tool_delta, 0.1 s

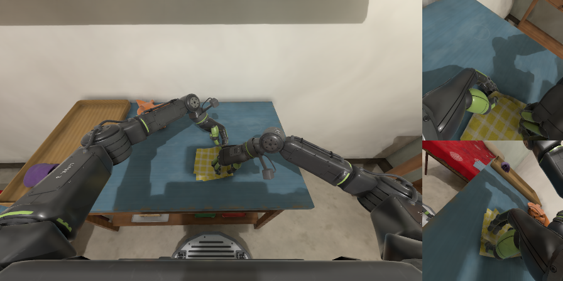R 52 541 280, -12 99 1, -99 -12 5, 24, tips 15 29 124, 24 68 125, 6 68 125, -10 40 65, -21 39 59. L 44 534 385, 25 65 -72, -64 -45 -63, 1, tips 15 -42 122, 23 -57 125, 7 -58 125, -10 -43 56, -22 -42 51. Base. Head 0 51. Camera 1330, 0 78 62, 100 0 0

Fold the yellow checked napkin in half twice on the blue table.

R499500504499500499498t500499500i500499500m500499500r500500501l500500501 L500500500500500500499t502486494i498507497m499508496r500500500l500500500 B500500500 E500499
